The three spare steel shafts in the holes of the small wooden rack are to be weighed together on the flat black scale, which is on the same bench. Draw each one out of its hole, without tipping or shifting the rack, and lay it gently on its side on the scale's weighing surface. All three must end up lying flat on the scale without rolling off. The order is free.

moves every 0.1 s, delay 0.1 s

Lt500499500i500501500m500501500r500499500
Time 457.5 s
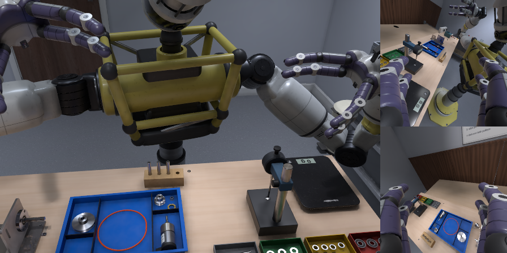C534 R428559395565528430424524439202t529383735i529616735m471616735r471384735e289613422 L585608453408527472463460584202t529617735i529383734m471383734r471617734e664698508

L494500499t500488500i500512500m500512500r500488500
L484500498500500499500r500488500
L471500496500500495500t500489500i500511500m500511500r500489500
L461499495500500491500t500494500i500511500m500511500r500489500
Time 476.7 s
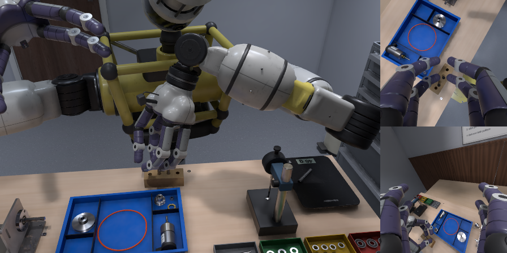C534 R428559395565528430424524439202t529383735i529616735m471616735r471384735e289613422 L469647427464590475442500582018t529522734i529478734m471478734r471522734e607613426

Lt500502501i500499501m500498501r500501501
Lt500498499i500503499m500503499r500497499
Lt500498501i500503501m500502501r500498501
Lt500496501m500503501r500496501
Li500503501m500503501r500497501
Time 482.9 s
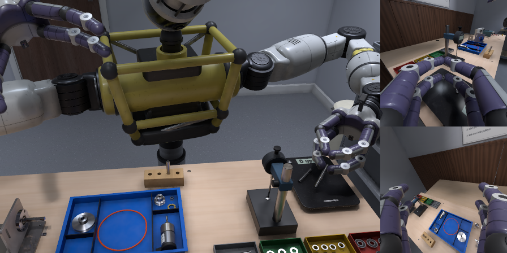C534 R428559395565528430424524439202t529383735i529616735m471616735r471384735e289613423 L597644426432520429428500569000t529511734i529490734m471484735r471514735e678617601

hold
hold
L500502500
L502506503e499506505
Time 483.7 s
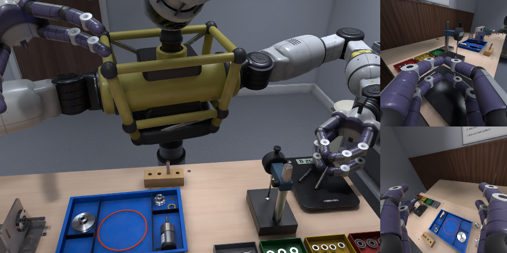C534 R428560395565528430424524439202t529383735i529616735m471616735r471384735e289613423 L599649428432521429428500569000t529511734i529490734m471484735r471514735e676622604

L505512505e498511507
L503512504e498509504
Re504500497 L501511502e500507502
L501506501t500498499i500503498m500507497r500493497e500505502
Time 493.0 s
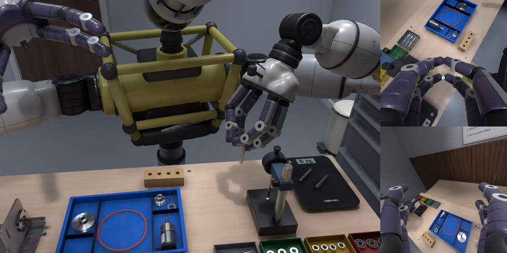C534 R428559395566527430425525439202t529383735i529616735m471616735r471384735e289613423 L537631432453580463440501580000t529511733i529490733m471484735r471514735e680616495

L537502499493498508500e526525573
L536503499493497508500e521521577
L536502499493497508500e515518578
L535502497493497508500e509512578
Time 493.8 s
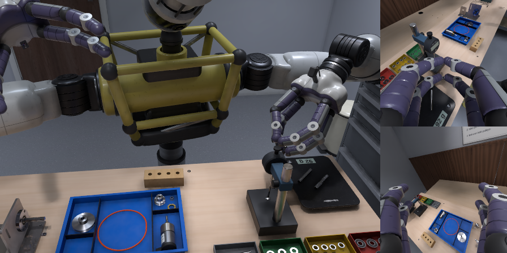C534 R428559395566527430425525439202t529383735i529616735m471616735r471384735e289613423 L567633429439558446435501576000t529511733i529490733m471484735r471514735e690627561

L539507494491497509500
L544510492491496511500e482484566
L549512490490495512500e481488557
L549514490490495512500e484495543
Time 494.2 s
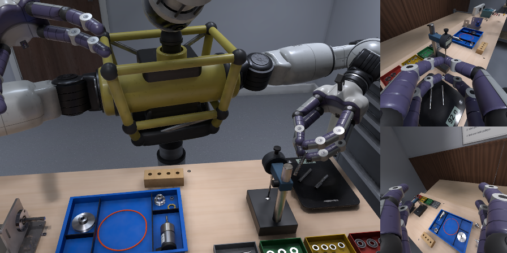C534 R428559395566527430424524439202t529383735i529616735m471616735r471384735e289613423 L584635426433541438432501573000t529511733i529490733m471484735r471514735e683621588

L545517489491496511500
L540517489493496508500
L532516491495497505500
L521514493
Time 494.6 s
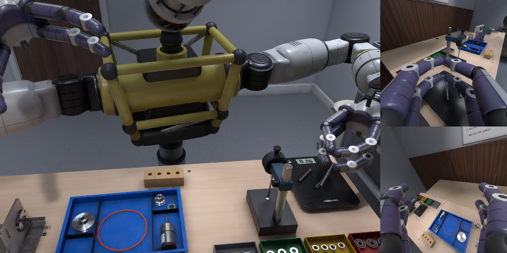C534 R428559395566528430424524439202t529383735i529616735m471616735r471384735e289613422 L602641421432522430429500570000t529511733i529490733m471484735r471514735e680623596

L513512496
L505507498
hold
L499500500500499500500
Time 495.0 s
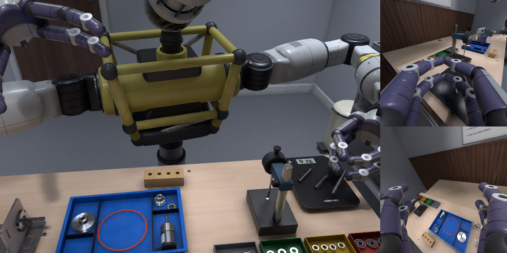C534 R428559395565528430424524439202t529383735i529616735m471616735r471384735e289613422 L607645419432520430428500570000t529511733i529490733m471484735r471514735e681623595

L500500500
hold
hold
hold
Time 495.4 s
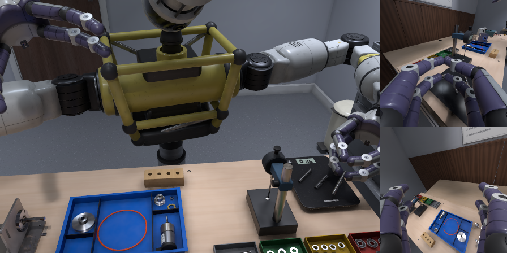C534 R428559395565528430424524439202t529383735i529616735m471616735r471384735e289613422 L607645419432520429428500569000t529511733i529490733m471484735r471514735e680623596

L502505503
L504511505
L506514507
L506514506
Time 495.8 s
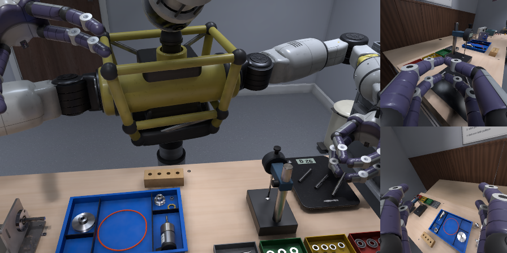C534 R428559395565528430424524439202t529383735i529616735m471616735r471384735e289613422 L609648421432520429428500569000t529511733i529490733m471484735r471514735e680623598

L506514506501500500500
L505514505
L503512503e499504504
L502509502r500488495e499508502
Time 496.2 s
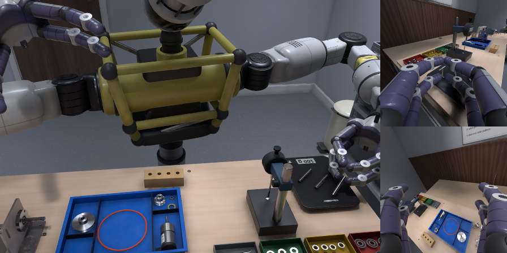C534 R428559395565528430424524439202t529383735i529616735m471616735r471384735e289613422 L611654423432520429428500569000t529511733i529490733m471484735r471514735e679624600

Re499500501 L501506501t500499499i500503498m500509496r500492496
L501503501t500505500i500495500m500501498r500500498
Lt500509501i500490501m500496499r500506499
Lt500508501m500495500r500506500
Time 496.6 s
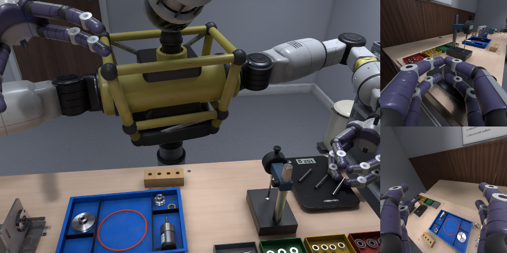C534 R428559395565528430424524439202t529383735i529616735m471616735r471384735e289613422 L611656424432520429428500569004t529516734i529486733m471483734r471516734e678625600

Lt500505501m500495501r500506501
Li500497501m500498501r500503501
L500499500r500501500
L500493500i500499500e500503500
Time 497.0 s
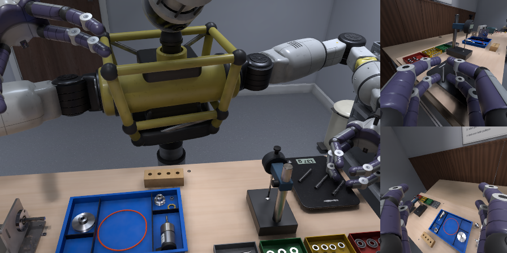C534 R428559395565528430424524439202t529383735i529616735m471616735r471384735e289613422 L611655424432521429428500569015t529520735i529480735m471479735r471521735e678625600

Re500500500 L500484500500500499500t500506500i500494500m500495500r500505500
L501474500502500497500t500518500i500482500m500483500r500517500
L501470501506500495500t500526500i500471500m500472500r500529500
L501466502509500492500t500529501i500464500m500464500r500536500
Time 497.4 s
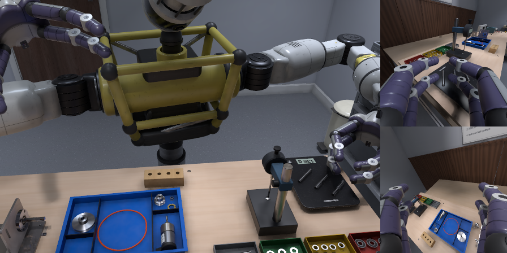C534 R428559395565528430424524439202t529383735i529616735m471616735r471384735e289613422 L612646424433526430428499569047t529537735i529464735m471464735r471535735e678624600

L503469505511501489500t500526500i500473500r500527500
L506474505512501488500
L508475507512500488500
L508477509511500489500m500498500r500502500
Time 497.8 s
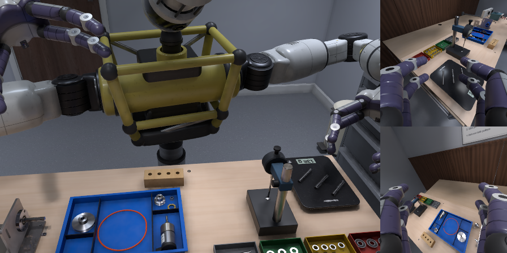C534 R428559395565528429424524439202t529383735i529616735m471616735r471384735e289613422 L614635427440549437427500569099t529563735i529438735m471438735r471562735e681621594

L510479509511501489500
L511482510512501489500
L511484511511501489500
L511486511508501492500
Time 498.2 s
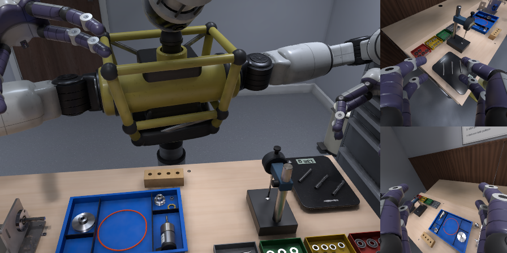C534 R428559395565528430424524439202t529383735i529616735m471616735r471384735e289613422 L620628432449567446427500568100t529563735i529438735m471438735r471562735e685622582

L509490509505501496500
L504496505
hold
L499501500
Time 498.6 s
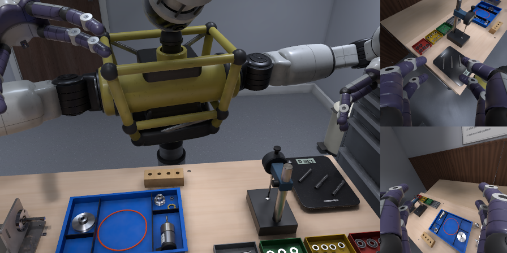C534 R428559395565528430424524439202t529383735i529616735m471616735r471384735e289613422 L622625435451571449427500569100t529563735i529438735m471438735r471562735e686623579

hold
hold
hold
hold
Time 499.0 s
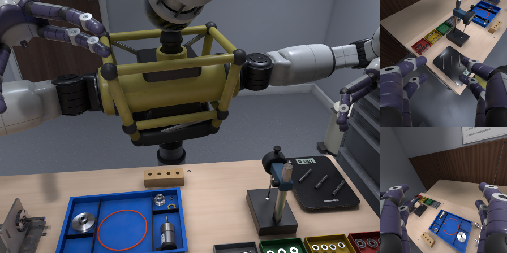C534 R428559395565528430424524439202t529383735i529616735m471616735r471384735e289613422 L622625435451571449428500569100t529563735i529438735m471438735r471562735e686623578

hold
hold
hold
hold
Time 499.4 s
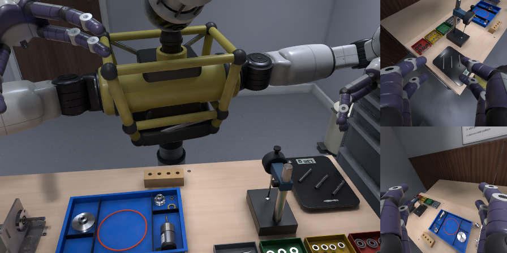C534 R428559395565528430424524439202t529383735i529616735m471616735r471384735e289613422 L622625435451571449428500569100t529563735i529438735m471438735r471562735e686623578

done
